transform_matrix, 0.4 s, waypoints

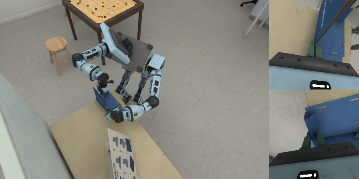R 494 -57 891, 17 -6 -98, 32 95 0, 20. L 608 77 879, -24 -66 -71, -95 33 2, 3. Base. Camera 1119 544 2251, -50 -23 -83, -48 88 4
right matrix: -0.933 0.319 0.166 0.494 0.314 0.948 -0.055 -0.057 -0.175 0.000 -0.985 0.891; gripper: 0.020
left matrix: -0.218 -0.945 -0.243 0.608 -0.677 0.326 -0.660 0.077 0.703 0.020 -0.711 0.879; gripper: 0.003
base: 0.000 0.000 0.000

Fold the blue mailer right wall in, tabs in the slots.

right matrix: -0.934 0.321 0.160 0.493 0.315 0.947 -0.058 -0.063 -0.170 -0.003 -0.985 0.882; gripper: 0.011
left matrix: -0.217 -0.946 -0.240 0.608 -0.676 0.324 -0.662 0.076 0.704 0.019 -0.710 0.879; gripper: 0.000
